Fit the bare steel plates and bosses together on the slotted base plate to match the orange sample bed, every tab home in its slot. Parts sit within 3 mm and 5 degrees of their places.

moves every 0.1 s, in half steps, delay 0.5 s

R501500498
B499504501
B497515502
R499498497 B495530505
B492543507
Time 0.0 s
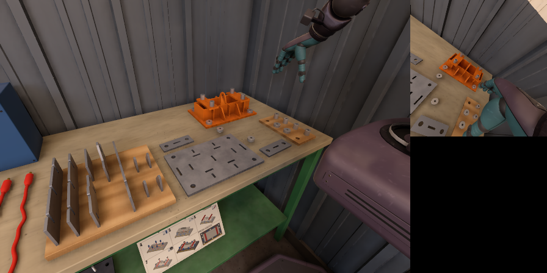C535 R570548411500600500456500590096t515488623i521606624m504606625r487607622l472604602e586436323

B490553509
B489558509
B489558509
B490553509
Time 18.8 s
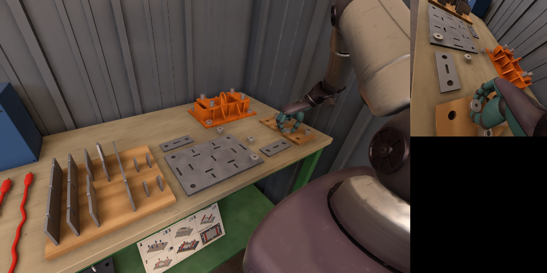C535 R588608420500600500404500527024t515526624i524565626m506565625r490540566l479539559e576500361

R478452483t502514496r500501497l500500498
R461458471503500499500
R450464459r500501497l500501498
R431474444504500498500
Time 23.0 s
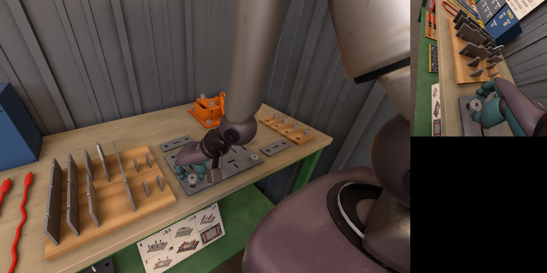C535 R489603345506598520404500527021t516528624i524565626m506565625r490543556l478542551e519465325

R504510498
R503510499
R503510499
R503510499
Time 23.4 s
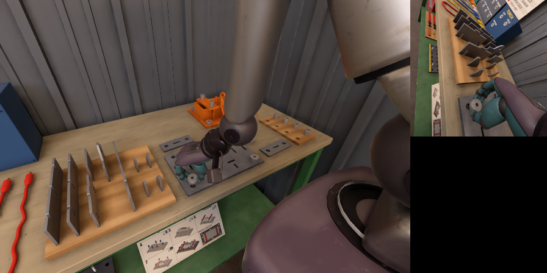C535 R489604345506598520404500527021t515528624i524565626m506565625r490543556l478542551e519465325

R503510499
R501508498
R502504497
R501502494
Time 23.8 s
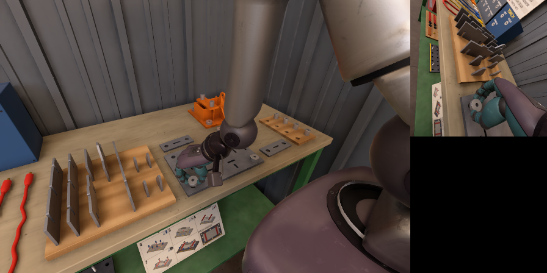C535 R489606345506598520404500527021t515528624i524565626m506565625r490543556l478542551e517466326

R501502494
R501502494497500501500
R501502494
R502502497492500502500
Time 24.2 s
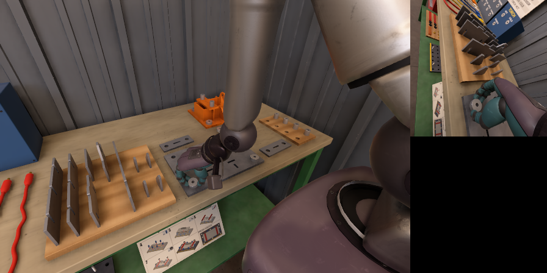C535 R489607345506598520404500527021t515528624i524565626m506565625r490543556l478542551e516468328

R503500499486500504500
R505500503478500506500t503513497
R506502506475500507500
R507504508477500508500
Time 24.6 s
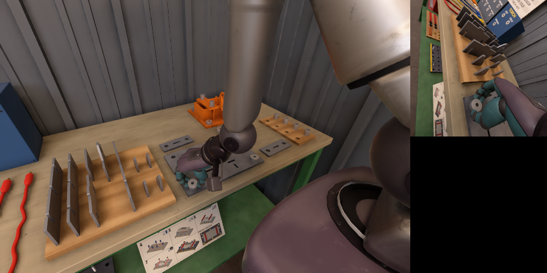C535 R489608344506598519404500527021t514528624i524565626m506565625r490543556l478542551e515469328

R507506508481500505500
R506506506486500504500
hold
hold
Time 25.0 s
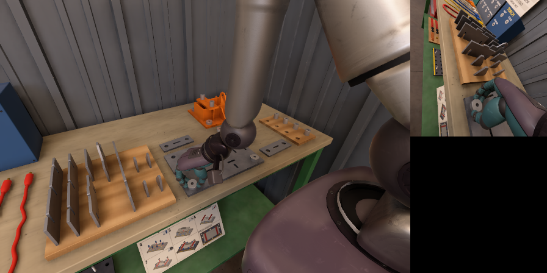C535 R489608344503599510404500527021t514529624i524565626m506566625r490543556l478542551e520469332

hold
hold
R503498499500500500500
hold
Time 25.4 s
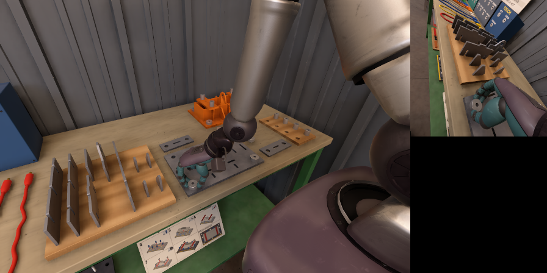C535 R489609345500600500404500527021t515528624i524565626m506565625r490543556l478542551e530470339

hold
hold
R503502499t502508498i499495498m500496499
R503504499t500501500i500499500m500499500
R503502499t500498500i500502500m500502500
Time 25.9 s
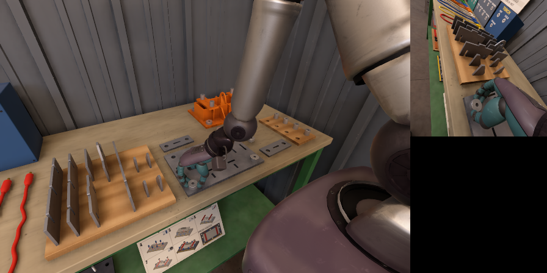C535 R490609345500600499404500527021t515528624i524565626m506565625r490543556l478542551e531471340

R503498499t500496500i500504500m500504500
R503482499t500494500i500508500m500507500r500499501l500499501
R502464501t500502500i500499500m500499500r500497510l501497508
R497444498t501510499i499493499m500494499r500497509l501498507
R490436497500498500500t501516497i499489498m500491498r500500503l501500502
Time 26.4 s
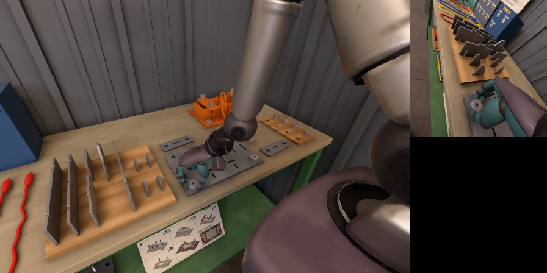C535 R490609345500600499404500527022t515528624i524565625m506565625r490543556l478542551e531471340

R478434494500494500500t500499500i499500500m501500500r500500503l500500502
R468438495500490500500t500501500i500499500m500499500r500500501l500500501
R456446493500488500500t499496502i501501501m500500501r500500503l500500502
R443456490500486500500t500501500i500499500m500499500r500500501
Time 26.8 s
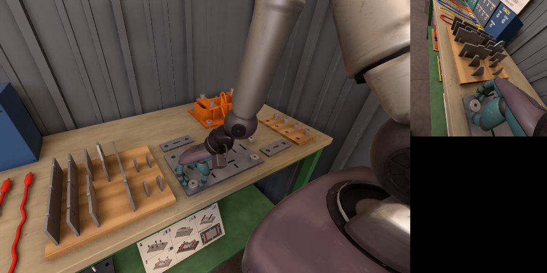C535 R490606345500600499404500527032t515524624i524571626m506570625r490541559l478540554e533468338

R429464487500482500500t500498501i500502501m500501501
R417472484500478500500t500499500i500500501m500500501
R406480483500476500500
R399486483501474503500i500499500m500499500
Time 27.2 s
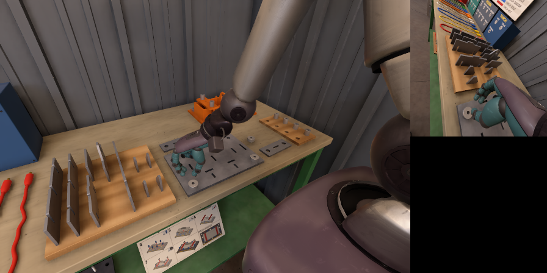C535 R486595344500600499403500524018t515531623i523564625m506565624r490540565l478539559e541461331

R387490483501472503500
R378494480501468503500
R371496476499468502500
R370498473500466500500e433620563
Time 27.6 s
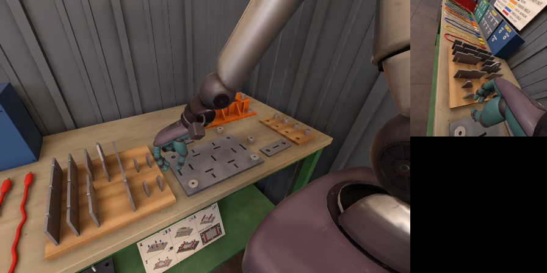C535 R474589342501600499401501513018t515531624i523564626m506564625r490540566l478539559e546461334

R372500474500466500500e420616546
R371500476502466501500e410610529
R371500476501468503500
R372500477501468503500
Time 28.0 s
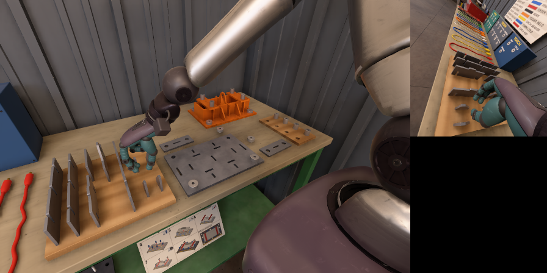C535 R454587340501600500400501496018t515531624i524563626m506564625r490540566l478539559e549479352

R381500478499468502500
R392500479499472502500
R417500484501478503500
R444498489502486501500
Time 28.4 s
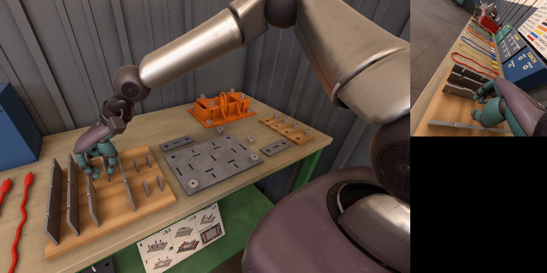C535 R431587335501600500403501475018t515531624i524563626m506564625r490540566l478539559e536500361

R472498493502492501500
hold
hold
hold
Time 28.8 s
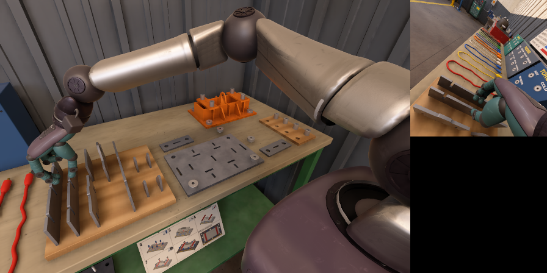C535 R408587332501600499410501457018t515531624i524563626m506564625r490540566l478539559e517515359

R503512499e499518502
R503526499
R503542499
R503550499t500503501i500496500m500496500
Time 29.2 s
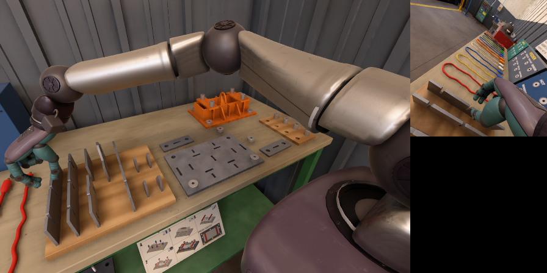C535 R401588330501600500413501451018t515531624i524563626m506564625r490540566l478539559e509519355

R503556499t500504499i500496499m500497499
R503552499t500503500m500497500
R503544499i500499500m500499500
R503530499t500503500i500496500m500496500
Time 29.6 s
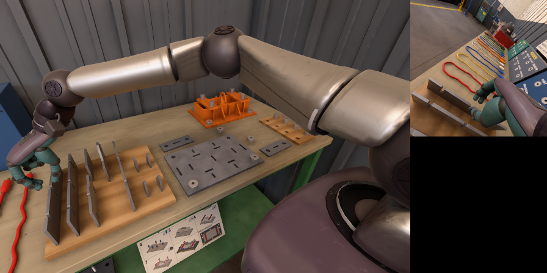C535 R401590330500600500413500451018t515531624i524563626m506564625r490540566l478539559e509521355

R503516499t500504500m500495500
Rt500504500i500495500m500495500
Rt500504500i500496500m500495500
Rt499500500i500499500m500499500
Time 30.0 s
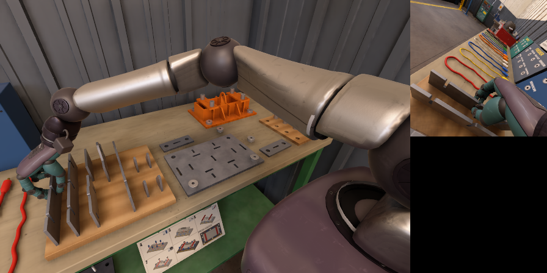C535 R401600330501600500413501451011t515534624i523559625m506560625r490540566l478539559e508526355

Rt500508497i499497498m500497498r501500500
Rt501516494i498494497m499493496r500500497l501500497
Rt502520492i498491496m499491495
R504500500r500500497
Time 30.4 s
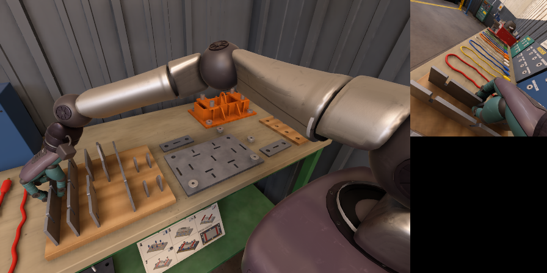C535 R400603330500600500413500451004t515537625i524556626m506556626r490540565l478539559e508528355

R504486500m500491496r500500497l501501498
R504470500l501501498
R504442500r500500497l500500498e505478503
R506414501499502502500t502519492m499491495l500500498
R510396503499504502500
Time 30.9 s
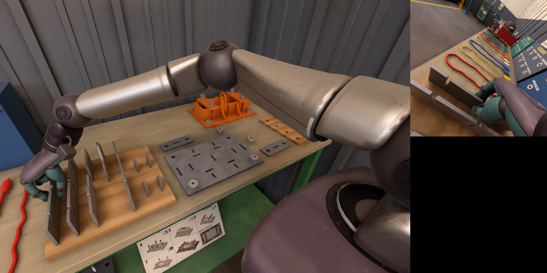C535 R400603330500600500413500451001t515538624i523554625m506554625r490540562l479539557e508528355

R516396505499506502500r500501498l500501498
R522406510499508502500
R529420514499512502500
R536432518499514502500r499501499l500501499
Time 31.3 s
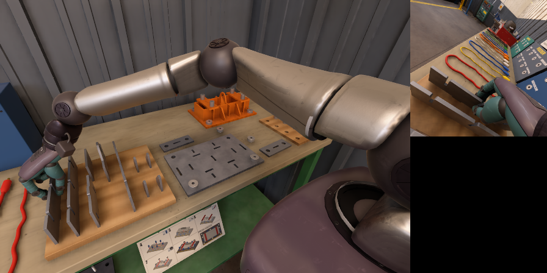C535 R401600330501600500413501451001t515538624i523554625m507554625r490540559l479540554e509526355

R543440522499518502500e550454513
R552450526498522503500
R559460530498524503500t502518493r500502499
R564470533498528503500
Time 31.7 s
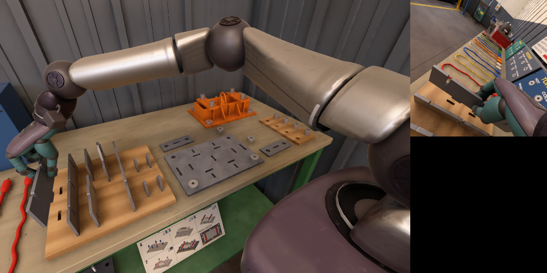C535 R403583331500600500411499454001t515539624i524555625m506554625r490541557l478541552e513516357

R570482536500530504500
R576492540500532504500e576446500
R583502544499534506500
R601512554499542506500
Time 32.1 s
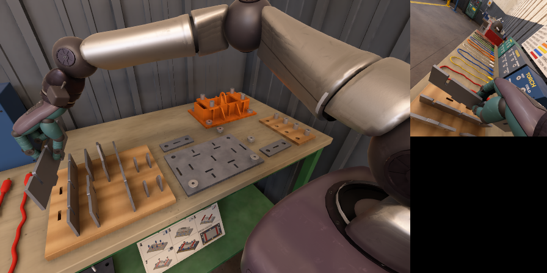C535 R409573335498600499407498463001t515539624i524555625m506555625r490542556l478542551e522507359

R614518559500548507500
R600516551500542507500
R574512536500532504500
R552508526501524503500
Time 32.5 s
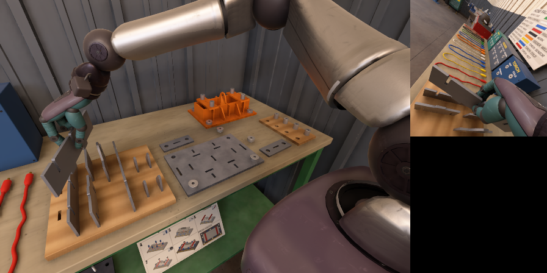C535 R421570342495600499402495481001t515539624i523555625m506554625r490543555l478542551e535497360

R544506523501520503500e483442446
R545506522501518503500e467438433
R547508518501518503500e441432410
R546506520501520503500e429438403
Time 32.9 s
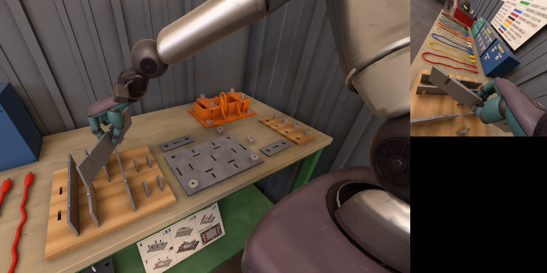C535 R439574352491600501401491507001t515538624i523555625m506554625r490543555l478542551e548481353

R558506527501526503500e430450406
R578510541502534504500e442466420
R596514553504542505500e455478437
R615518562505550507500e466490459
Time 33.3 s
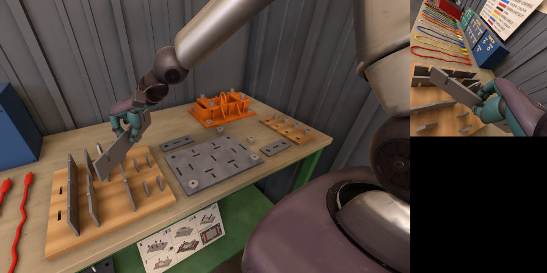C535 R447576356489599502403489520001t516538624i523555625m506554625r490543555l478542551e546469343

R633524570507558508500e471502479
R638530573508560507500
R629532568509558505500
R612536558507550504500
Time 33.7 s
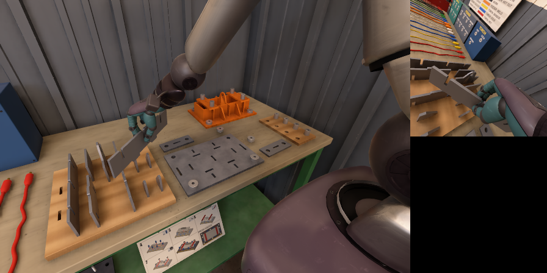C535 R457579361488599504407487535001t516538624i523555625m506554625r490543555l478542551e533459326

R595538548507542504500
R579544539505534503500
R561550531504526500500
R544548521503518499500
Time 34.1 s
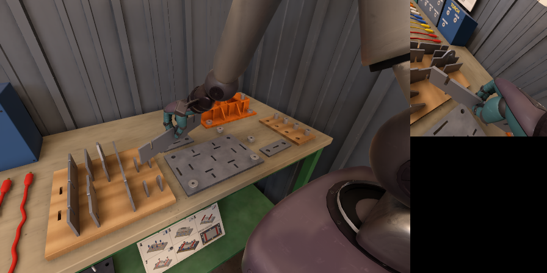C535 R478583373485598512424481562001t515538624i523555625m506554625r490543555l478542551e528458321

R524542511502512501500
R512528503
hold
R504502498
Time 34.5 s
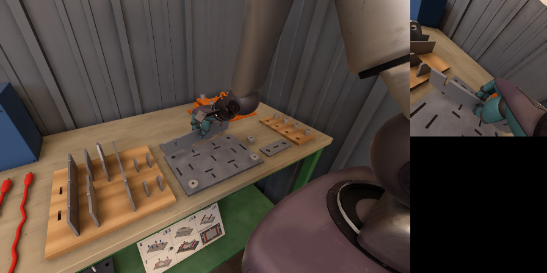C535 R496591383487597520445476580000t516539624i523554625m506554625r490543555l478542551e523463327

hold
hold
hold
R504492498502496501500
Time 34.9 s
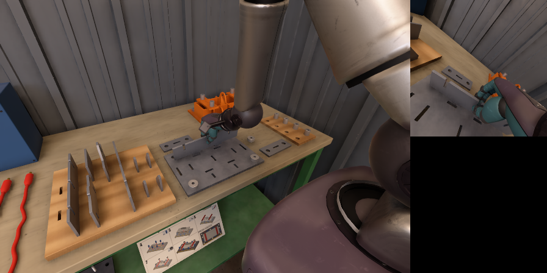C535 R501599386488597522452475584000t516539624i523554625m506554625r490543555l478542551e519471333

R505490496502494504500
R506488494502492504500
R505488496502494504500
R504492498501496503500
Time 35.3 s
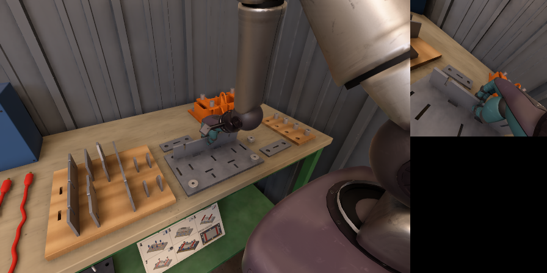C535 R501600386488597522452475584000t516539624i523554625m506554625r490543555l478542551e519471334

R504496498t500519492
R504502498
R502504497
R503504495
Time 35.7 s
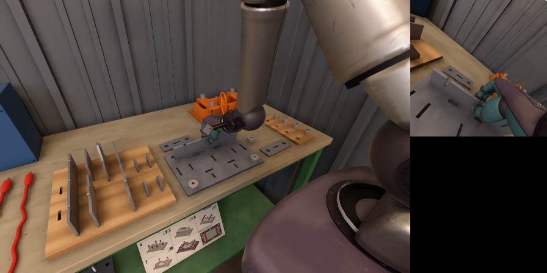C535 R502599386486596522450474583000t516539624i523554625m506553625r490543555l478542551e520471335

R504502493
R505500491
R507500492
R507498492498500499500
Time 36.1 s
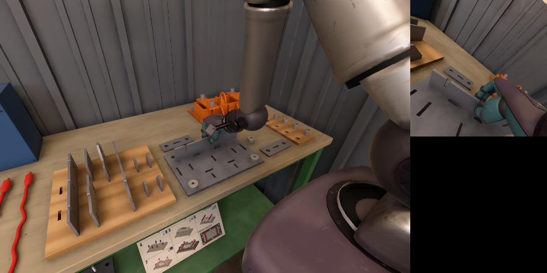C535 R502599386485596522449473582000t516539624i523554625m506553625r490543555l478542551e521472336

R507498492497500498500
R506498494493500496500
R504498498491500495500
R500496504484500491500
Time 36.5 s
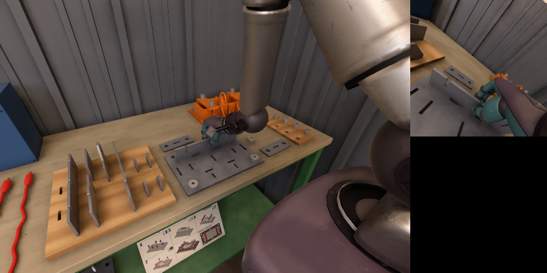C535 R502600385485596523449473582000t516539624i523554625m506553625r490543555l478542551e520472336

R498496508481500489500
R496496511479498488500
R496496511481500489500
R497498512486500492500
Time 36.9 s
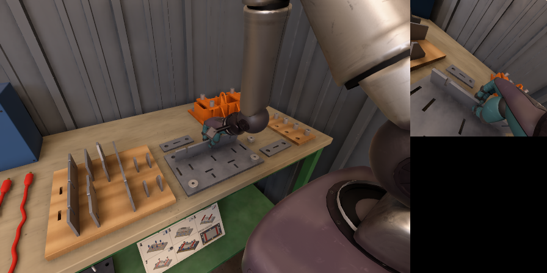C535 R503601384486597521449475582000t516539624i523554625m506553624r490543555l478542551e521472336

R498500511491500495500
R498502508
R500502504500500500500
Rt499519492m499493496
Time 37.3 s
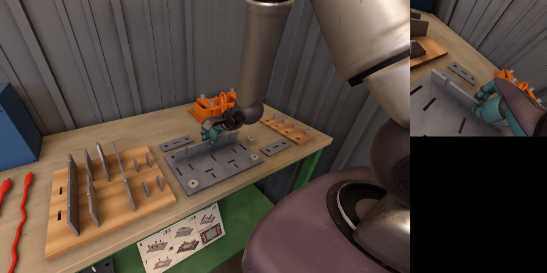C535 R502601385491599511447486584000t516539624i523554625m506553624r490543555l478542551e523469335

R503500499502500501500
hold
hold
hold
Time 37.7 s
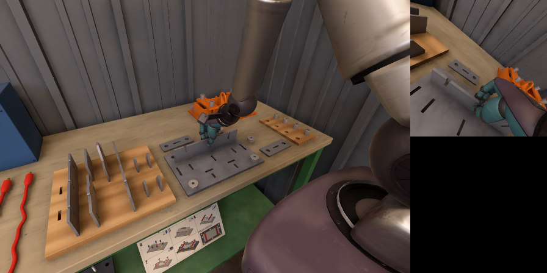C535 R501602386495600504447494585000t516539624i523554625m506553624r490543555l478542551e526469335

R503494499
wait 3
R503494499t498518493
hold
hold
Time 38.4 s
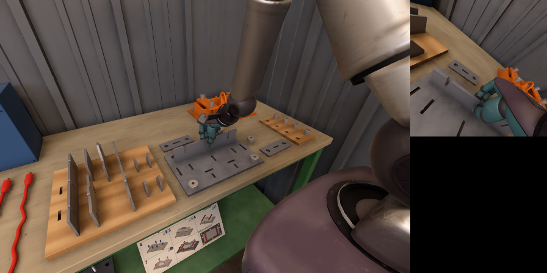C535 R501602387495600504447494585000t516539624i523554625m505554625r490543555l478542551e525469335

hold
R503502499t499514495i499494498m500494498
R502504501t499505498i500498499m500498499
Rt500499500i500501500m500501500
R503500499t500497500i500503500m500503500
R503484499t500495500i500505500m500505500
R503464499t499494500i500506500m500506500r500498504l501498502
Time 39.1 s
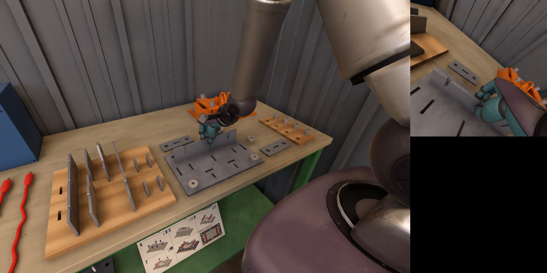C535 R501602387495600504447494585000t516539624i523554625m505554625r490543555l478542551e525469335

R499444497l500499503
R497438494500498500500t499497500i500503500m501504500r500498507l501498506
R482444487500490500500r500500504
R466456478500482500500r500500502l500500503
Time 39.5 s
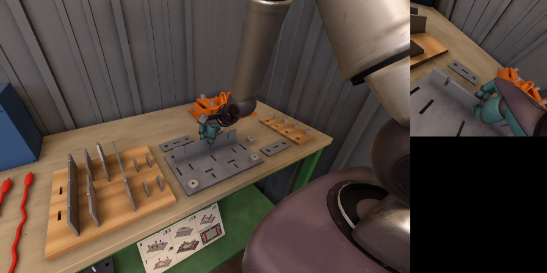C535 R501602387495600505447493585005t516536624i524557625m506556625r490543555l478542551e525469336

R443468467498472499500r500500502l500500502
R426476457498464499500
R413482450498458499500r500500502
R411488446499456497500r500500502l500500501
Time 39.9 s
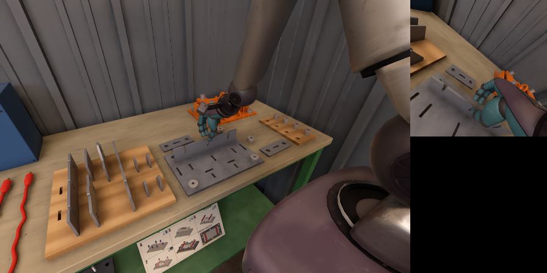C535 R501593387495600505446493584016t515531624i524562625m506562625r490541561l479540556e529463331

R407494444498454499500
R406498446498454499500r500499501
R407500444498454499500
R406498446500454500500
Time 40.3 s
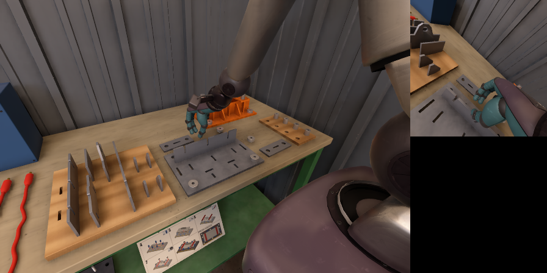C535 R490588381495600503432494573017t515531624i524563625m507563625r490541564l478539559e534459327

R406500443500454500500
R406500443500454500500
R406498446500456500500
R407496449500456500500
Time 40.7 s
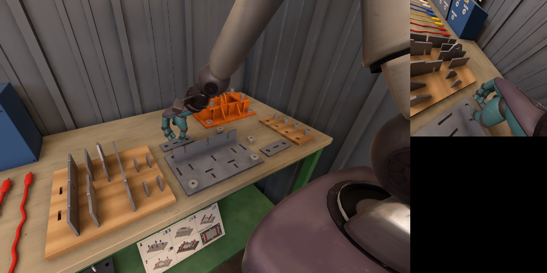C535 R473587371496600501414496552017t515531624i524563625m507563625r490540566l478539559e537461330

R406496446500454500500
R406496443500454500500e484620572
R406498443498454499500
R407500444501454498500
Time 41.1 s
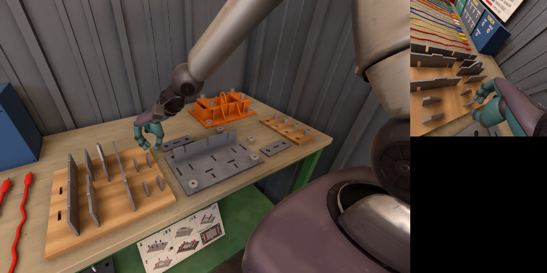C535 R456587361497600500403497525017t515531624i524563625m507563625r490540566l478539559e543470343

R407500444501454498500
R408500442501454498500
R409498445500456500500
R414500448500458500500e412578488
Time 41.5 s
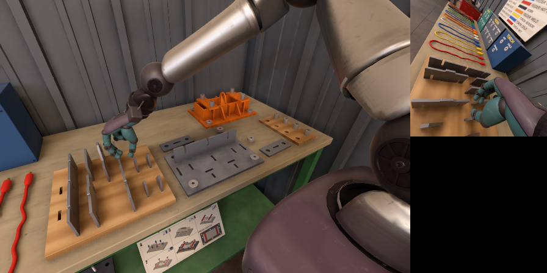C535 R439587352498600500400498498017t515531624i524563625m507563625r490540566l478539559e545489358

R432500458500468500500
R454500469500476500500
R477498484
R492498493502494501500
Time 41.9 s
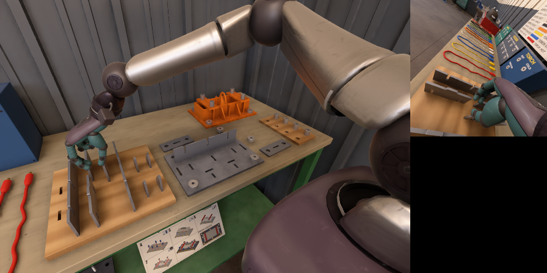C535 R422587342500600500405500470017t515531624i524563625m507563625r490540566l478539559e533506363

hold
hold
hold
hold
